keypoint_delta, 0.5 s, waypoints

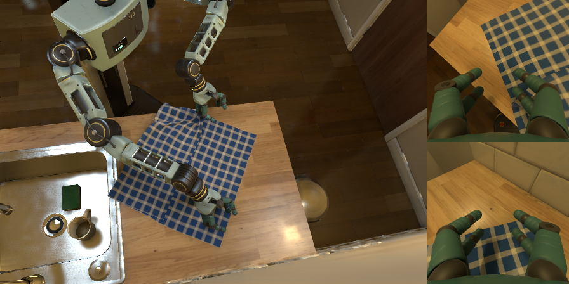R 164 1084 177, 65 61 -45, -57 -1 -82, 51, tips 19 -34 131, 19 34 131, -19 34 131, -19 -34 131. L 131 1082 588, 52 81 -28, -65 16 -74, 52, tips 19 34 131, 19 -34 131, -19 -34 131, -19 35 131. Camera 2048, 10 92 39, 99 -11 0

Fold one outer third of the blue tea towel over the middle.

R500502499503499504498499496t500501500i500500500m500500500r500500500 L604523385566447482528471518t500500500i500500500m500500500r500499500
